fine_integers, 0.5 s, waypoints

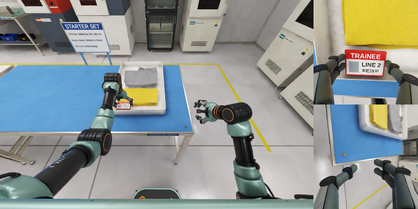R 515 -224 162, 60 24 -77, 79 -1 61, 38, tips 0 -28 146, 12 27 147, -12 27 147. L 644 226 63, 11 0 -99, 1 -100 0, 90, tips 0 53 146, 12 -54 147, -12 -55 147. Base. Head 0 50. Camera 131 0 682, 64 0 -77, 0 -100 0
51492,-22425,16163,18362,19856,8894,3825,0,-2828,14568,1151,2705,14658,-1152,2710,14684,64438,22634,6313,-31353,-191,-1694,9026,0,5293,14619,1152,-5432,14724,-1152,-5453,14710,0,0,0,13,8743

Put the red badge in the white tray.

51479,-22419,16173,18362,19856,8894,3858,0,-2901,14530,1152,2716,14652,-1151,2721,14678,64331,22632,3642,-31351,-191,-1729,7542,0,3066,14473,1152,-3586,14727,-1151,-3859,14726,18,15,0,13,8749
